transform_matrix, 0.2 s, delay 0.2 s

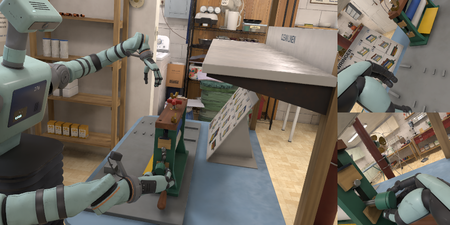R 640 -168 94, 2 98 -21, 100 -3 0, 9, tips 10 28 104, 25 47 105, 3 52 105. L 471 416 216, 0 1 -100, -86 51 0, 48, tips 13 -9 104, 18 -69 105, 4 -70 105. Base. Camera 746 -881 504, -13 94 -30, 98 16 8
right matrix: 0.010 1.000 0.025 0.640 0.214 -0.026 0.977 -0.168 0.977 -0.004 -0.214 0.094; gripper: 0.009; thumb: 0.010 0.028 0.104; index: 0.025 0.047 0.105; middle: 0.003 0.052 0.105
left matrix: -0.505 -0.863 0.001 0.471 -0.863 0.505 0.006 0.416 -0.005 0.002 -1.000 0.216; gripper: 0.048; thumb: 0.013 -0.009 0.104; index: 0.018 -0.069 0.105; middle: 0.004 -0.070 0.105
base: 0.000 0.000 0.000

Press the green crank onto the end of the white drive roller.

right matrix: 0.003 1.000 0.021 0.638 0.215 -0.021 0.976 -0.163 0.977 0.002 -0.215 0.097; gripper: 0.000; thumb: 0.018 0.060 0.087; index: 0.016 0.032 0.097; middle: 0.004 0.037 0.098
left matrix: -0.505 -0.863 0.002 0.469 -0.863 0.505 0.004 0.418 -0.004 0.000 -1.000 0.216; index: 0.018 -0.070 0.105
base: 0.000 0.000 0.001
